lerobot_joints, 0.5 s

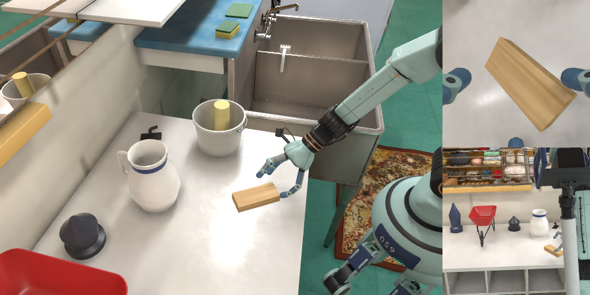R joints 57 11 138 105 37 41, 333 -305 78, 69 -14 -71, -69 15 -71, 94, tips 0 -55 146, 47 28 147, -48 27 146. Torso joints 280. Camera 783 177 832, -36 -63 -69, -86 51 -1
{"j1.pos": 57.2, "j2.pos": 11.1, "j3.pos": 137.9, "j4.pos": 104.5, "j5.pos": 36.6, "j6.pos": 41.4, "grip.pos": 66, "thumb_x.pos": 0.0, "thumb_y.pos": -55.2, "thumb_z.pos": 146.3, "index_x.pos": 47.5, "index_y.pos": 27.7, "index_z.pos": 146.5, "middle_x.pos": -47.8, "middle_y.pos": 27.2, "middle_z.pos": 146.4, "t1.pos": 280.0}

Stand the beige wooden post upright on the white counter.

{"j1.pos": 55.5, "j2.pos": 17.4, "j3.pos": 137.7, "j4.pos": 114.2, "j5.pos": 37.9, "j6.pos": 31.1, "grip.pos": 67, "thumb_x.pos": 0.0, "thumb_y.pos": -56.0, "thumb_z.pos": 146.4, "index_x.pos": 47.6, "index_y.pos": 28.1, "index_z.pos": 146.3, "middle_x.pos": -48.2, "middle_y.pos": 27.2, "middle_z.pos": 146.3, "t1.pos": 280.0}
